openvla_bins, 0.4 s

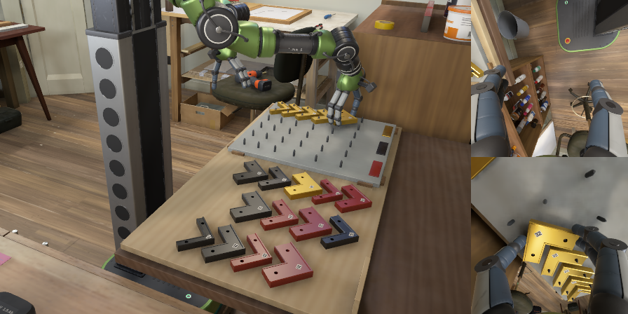R 331 -123 1246, -3 88 48, -75 29 -59, 73, tips 0 -45 146, 12 42 147, -12 48 147. L -20 -253 1435, 16 94 29, -77 -7 63, 126, tips 0 75 145, 12 -74 147, -12 -74 147. Base. Camera 1420, 3 -88 -48

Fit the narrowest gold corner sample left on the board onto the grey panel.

128 131 130 128 128 128 118 128 128 128 128 128 128 128 128 128 128 128 128 128 128 128 255 128 128 128 128 128 128 128 128 128 128 128 128
